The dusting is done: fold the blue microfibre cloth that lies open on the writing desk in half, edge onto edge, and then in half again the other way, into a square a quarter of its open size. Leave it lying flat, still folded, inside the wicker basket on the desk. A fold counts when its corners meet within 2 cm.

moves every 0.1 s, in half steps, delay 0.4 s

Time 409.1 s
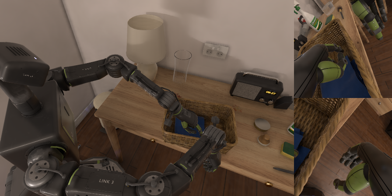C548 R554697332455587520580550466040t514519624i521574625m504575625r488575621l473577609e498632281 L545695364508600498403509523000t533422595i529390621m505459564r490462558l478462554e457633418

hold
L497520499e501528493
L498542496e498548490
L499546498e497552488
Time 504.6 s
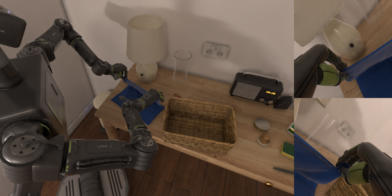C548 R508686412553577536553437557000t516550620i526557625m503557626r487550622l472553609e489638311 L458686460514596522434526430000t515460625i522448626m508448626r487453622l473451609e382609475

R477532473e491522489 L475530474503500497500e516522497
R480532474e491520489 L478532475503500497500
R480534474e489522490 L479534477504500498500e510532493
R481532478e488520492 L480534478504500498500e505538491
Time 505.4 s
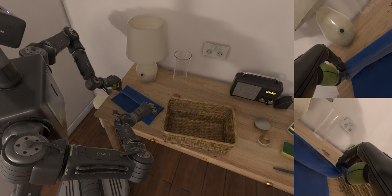C548 R499700402554576537552436556000t516550620i526557625m503557626r487550622l472553609e485647305 L448700450517595526436531430000t515460625i522448626m508448626r487453622l473451609e387621473

R490514487 L488514488
R494508492 L490510493
hold
R498500496
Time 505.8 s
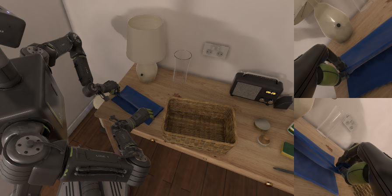C548 R496706398554576537552436556000t516550620i526557625m503557626r487550622l472553609e483650304 L445706446519594528436534431000t515460625i522448626m508448626r487453622l473451609e390627471

hold
hold
R496504495 L495504493503500497500
R490510491 L491512489507500495500e500526491
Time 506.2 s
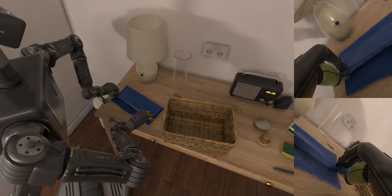C548 R495708397554576537552436556000t516550620i526557625m503557626r487550622l472553609e483651303 L444708445519594528436534431000t515460625i522448626m508448626r487453622l473451609e390628471

R490512491 L490512487508500494500e497532488
R492508492 L491508491508500492500e496524491
R495504493 Le498512495
L498500496
hold
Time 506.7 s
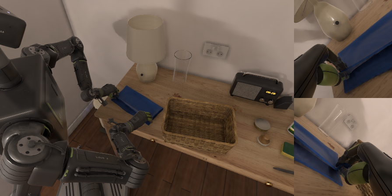C548 R493710396554576537552436556000t516550620i526557625m503557626r487550622l472553609e482653303 L443710444522592532437538432000t515460625i522448626m508448626r487453622l473451609e390633469

hold
R504480509 L506480508
R507466516 L513466519
R504474514 L509474516
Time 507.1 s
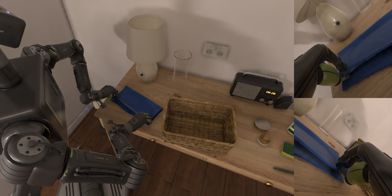C548 R493710396554576537552436556000t516550620i526557625m503557626r487550622l472553609e481653303 L442710443524591533438541433000t515460625i522448626m508448626r487453622l473451609e390634469

R496492506 L501492506
R491508495 L492506497
R488516488 L489516490
R488516488e496508500 L491516489
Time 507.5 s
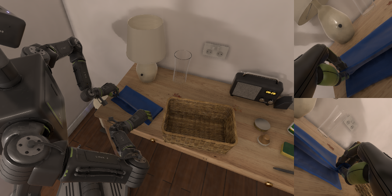C548 R494706399554576537552436556000t516550620i526557625m503557626r487550622l472553609e482651304 L444706446524591533438541433000t515460625i522448626m508448626r487453622l473451609e388631470

R491514491e497504503 L491512491
R496508495 L495506493
hold
L499498498
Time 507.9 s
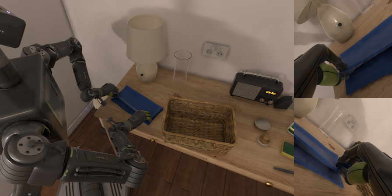C548 R492709397554576537552436556000t516550620i526557625m503557626r487550622l472553609e481653304 L443709445524591533438541433000t515460625i522448626m508448626r487453622l473451609e388633470

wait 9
Rt504525485i494480491m501488494r500501500 Lt506459477i496524488m497513493r500499500l499499500
R499496498t502511494i494488495m501494496r500506500l499505500 L499496498t503474488i498513494m497506496r500493500l499494501
R499494498t501490502i498500499m501503499r500508500l500508500 L499492498t501498497i499496499m496495498r499483502l499486501
R501490497t502479504i501506500m502507499r500512500l501509500 L499490498t500511499i499491499m497488499r500488500l500486500
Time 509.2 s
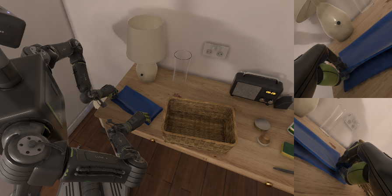C548 R491710397554576537552436556000t516550620i526557625m503557626r487550622l472553609e481653304 L442710445524591533438541433000t515460625i522448626m508448626r487453622l473451609e388634469

Rt502477505i500507500m502507499r500509500l500509500 Lt501513499i498485500m498488499r501492499l500492499
R499494498t501481504m501506500r500507500l500507500 L499496498t501513500i498488499r501495499l501494499
R497494497t500494501i500504500r500503500 L498496496t500505501i499495500m499498501
R496494495i499504500m500503500r500502500l500503500 L496494495m500500501r500496500l501496500
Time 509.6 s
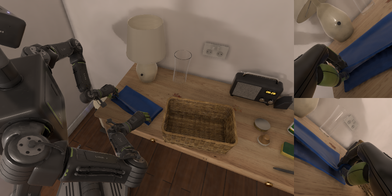C548 R491710397554576537552436556002t514543621i522560625m504560625r487558621l473560609e481653304 L442709445524591533438541433002t514461623i522444625m505443625r487440623l472439610e388633469

R491494489l500501500 L491494489l500498500
R484492483t500499500i499503501m500502500r500502500l500502500 L484492483t500501500i501500500m500499500r500498500l500498500
R479488477l500501500 L478488475t500501500r500499500
R475480474t500497500i500504500m500503499r500504500l500504500 L476480471t500504500i500497500m500496500r500496500l500496500e488510497
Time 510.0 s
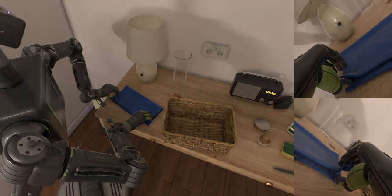C548 R491709397554576537552436556024t515528624i521566625m504567625r487565621l473567609e482653304 L442709445524591533438541433023t515472624i520434625m504435626r488435622l473433609e388633469

R476466476t500497500m500502499 L482464475t500503500i500497500
R479452483t500495500i500506499m500504499r500505500l500506500e515484489 L489450481t500505500i500495500m500495500r500495500l500495500
R488442492t500496500m500503500r500504500l500504500e516478497 L500442491i500496500m500496500r500496500l500496500
R492444501e514480502 L507444501
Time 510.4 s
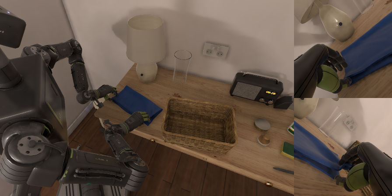C548 R487706393554576537552436556028t515527624i521569626m504570625r487567622l473569609e482653300 L438706440524591533438541433025t515473625i521433625m504433626r488433622l473431609e386635469

R496464502 L505464502
R497486499i499500501 L502486499
hold
R499498498i499499501m501499500
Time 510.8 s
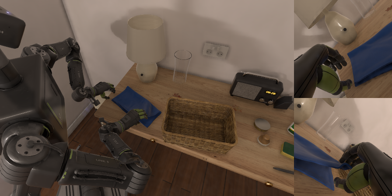C548 R484695391554576537552436556038t515522624i521575625m504574625r487573622l473575609e485649299 L438695438524591533438541433035t515478625i521428625m504428626r488427622l473425609e384631470

Rm501498500
Ri500498500
Rm500498500
Ri500498500
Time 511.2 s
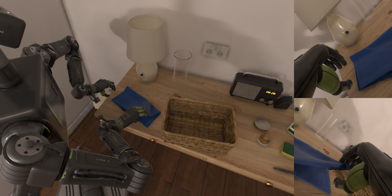C548 R484694391554576537552436556038t515521624i520574626m504574625r487573622l473575609e485649299 L438693439524591533438541433036t515478625i521428625m504428626r488427622l473425609e384630471

hold
hold
Ri500499499
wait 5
Ri500501500
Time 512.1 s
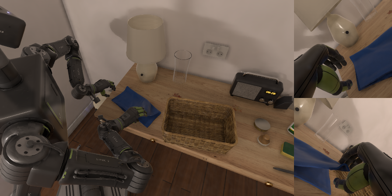C548 R484694391554576537552436556035t515521624i521572625m504572625r487573622l473575609e485649299 L438694439524591533438541433036t515478625i521428625m504428626r488427622l473425609e384630471

Rt500505500i500496500m500495500r500495500l500495500
hold
Rt500505500m500495500r500495500l500495500
Rt500504500i500496500m500495500r500495500l500495500
Rt500504500i500496500m500495500r500495500l500495500
Rt500504500m500495500r500495500l500495500
Rt500504500i500496500m500495500r500495500l500495500
Rt500504500i500496500m500495500r500495500l500495500
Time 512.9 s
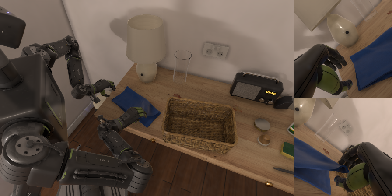C548 R484694391554576537552436556025t515527624i521567625m504566625r487567622l473569609e485649299 L438694439524591533438541433036t515478625i521428625m504428626r488427622l473425609e384630471

Rt500504500m500495500r500495500l500495500
Rt500505500i500496500m500494500r500495500l500495500
Rt500505500i500496501m500494500r500495500l500495500
Rt500505500m500494500r500495500l500495500
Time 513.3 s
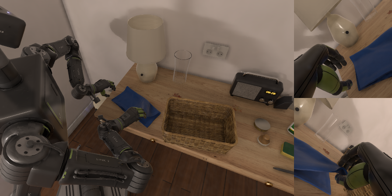C548 R484694391554576537552436556014t515532624i521562625m504560626r487560622l473562609e485649299 L438694439524591533438541433036t515478625i521428625m504428626r488427622l472425609e384630471

Rt500505500i500495500m500494500r500495500l500495500
Rt500505500i500493500m500494500r500495500l500494500
Rt500505500i500493499m500495499r500495500l500494500
Rt500506500i500493499r500496500
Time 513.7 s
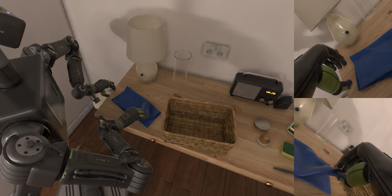C548 R484694391554576537552436556003t515538624i521558626m504553626r487554622l473556609e485649299 L438694439524591533438541433036t515478625i521428625m504428626r488427622l472425609e384630471

Rt500502499i499497499m500502499r500501500l500502500
Rt500502499
Rt500502499
Rt500505499i500497499
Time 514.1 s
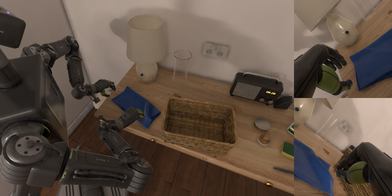C548 R484694391554576537552436556000t515541625i521551626m504548626r487548622l472549610e485649299 L438694439524591533438541433036t515478625i521428625m504428626r488427622l472425609e384630471

Rm500499500
hold
Rt501503499m500499500
hold
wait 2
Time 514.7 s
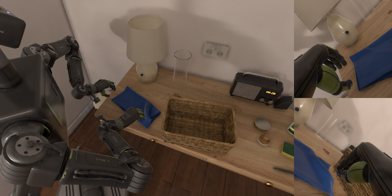C548 R484694391554576537552436556000t515542625i521552626m503550625r487551622l473553610e485649299 L438694439524591533438541433036t515478625i521428625m504428626r488427622l472425609e384630471

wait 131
R502490499493496505500t500502499i500498499m500501500r500501500l500501500 L508498503503506497500t500506500i500494500m500494500r500495500l500494500
R503482501485492511500t500494501i500506501m500509501r500509501l499508501 L519498509508510492500t500509500i500492500m500492500r500492500l500492500
R506476504478488514500t500480500i501516501m500521501r500521501l497519501 L529498516510514489500
R505474507474486516500t501477500i501524500m501523500r500523500l498525500 L534498518511516486500
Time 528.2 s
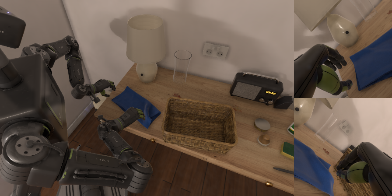C548 R484694391554576537552436556000t515542625i521552626m503550625r487551622l473553610e485649299 L438694439524591533438541433036t515478625i521428625m504428626r488427622l472425609e384630471

R505472507472484517500t500477499i499519499m501521499r500521499l500518499e531436510 L532498519511516484500
R504472505471484517500i499514498l501511499 L531498515511518484500
R504472505471484517500t500493499l502506499 L528496514512518484500
R502474505471484517500 L527496512512516484500
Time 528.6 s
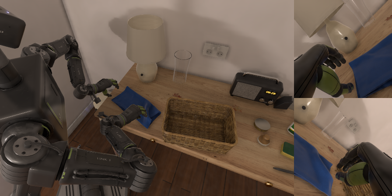C548 R485690392541587527552453571033t515523625i522571627m504571626r487572623l470574611e490641298 L445693442536586537436551443052t515487625i521420625m504420626r488419622l472417609e383629471

R502476505471484517500 L525496511511516484500
R502476505474484516500 L522496510509518490500e497488503
R502476504486484513500 L519492509502520504500e485466511
R501478502497482508500 L520488506495522518500
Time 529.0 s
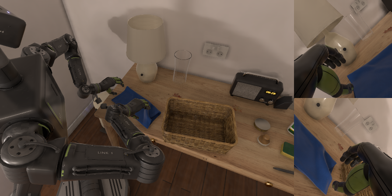C548 R485685393529595512548474584051t515514624i521580625m504580625r487581622l472582609e496626301 L451693446549578539436562455052t515487625i521420625m504420626r488419622l472417609e381628472

R499478498502480505500 L519484505492524526500
R499478498505478507500 L517480504491524528500
R500478500505478507500 L516480502491524528500
R501480502505480507500 L517478499491524528500
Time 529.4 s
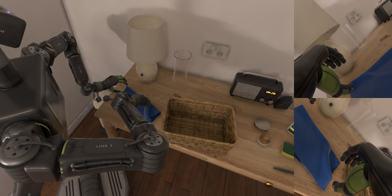C548 R485681394520598504539489592052t515513624i521580625m504580625r487581622l472583609e498617302 L456692448552579532428561466052t515487625i521420625m504420626r488419622l472417609e378622473

R502482504502480505500 L515478500491524528500
R499484503502480505500 L515476500490524526500
R499484503503478507500 L517476499490524526500
R499486503503478507500 L519476498492524527500
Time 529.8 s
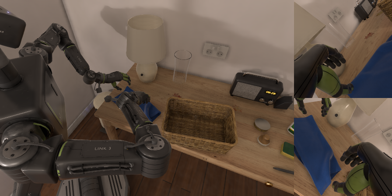C548 R485676395513599510522487597052t515513624i521580625m504580625r487581622l472583609e499612297 L460689448536592517410539479052t515487625i521420625m504420626r488419622l472417609e370612474

R500486504504480505500 L518476496492522527500
R497490503504480505500 L518478496492522526500
R496492506502476505500e498450521 L518480496492524521500e518486505
R495494509500474504500e494434536 L518480496494524516500e528488505
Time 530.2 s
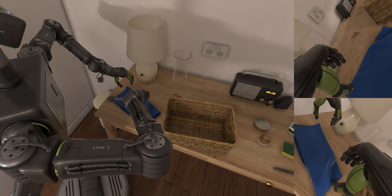C548 R485674397507599513509486599052t515513624i521580625m504580625r487581622l472583609e499606296 L463685449521597508403522492052t515487625i521420625m504420626r488419622l472417609e368607474

R493496514499472503500e494458536 L515482494498522510500
R492496517498472501500e498506525 L516482493500520504500
R489496520498470501500 L515484489501520502500
R482498523498466501500 L519480487502522499500e518496501
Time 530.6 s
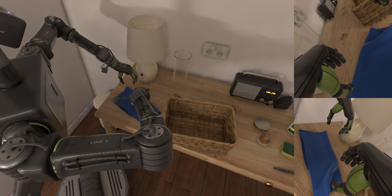C548 R484673398501599515492485599052t515513624i521580625m504580625r487581622l472583609e499596300 L467681448506600500400506508052t515487625i521420625m504420626r488419622l472417609e373604475

R479498527498464501500 L522480486500524500500e522500501
R475498533497462499500 L524482485501524502500e535498500
R472496536496462500500 L528482483500524500500e537494499
R469498538495464498500 L532484479499524498500e545494498
